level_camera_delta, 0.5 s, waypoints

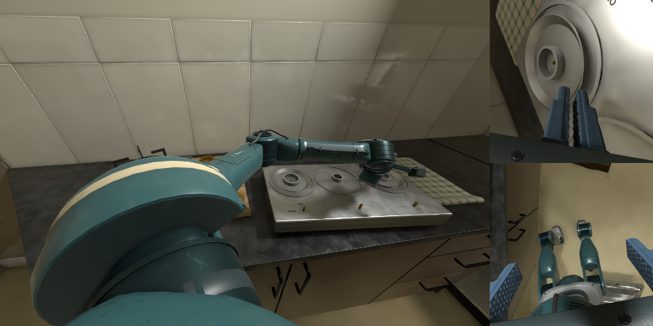R 377 11 4, 0 100 0, 50 0 -87, 110. L 465 364 450, 58 69 43, -55 72 -42, 6. Base. Head 60 34. Camera 490, 0 56 83, 100 0 0

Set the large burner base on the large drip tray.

R500500500 L439464522493477494502 B500500500
